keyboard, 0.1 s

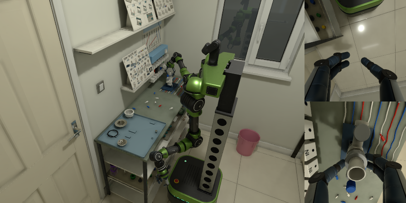R 206 1033 2100, 2 100 0, 97 -2 -23, 43, tips 0 -30 145, 12 30 146, -12 31 146. L 74 1305 880, 0 100 0, 68 0 -73, 26, tips 0 22 146, 12 -21 146, -12 -21 146. Base. Camera 1980, 0 56 83, 100 0 0

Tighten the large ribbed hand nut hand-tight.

R> e11 x15 L> x1
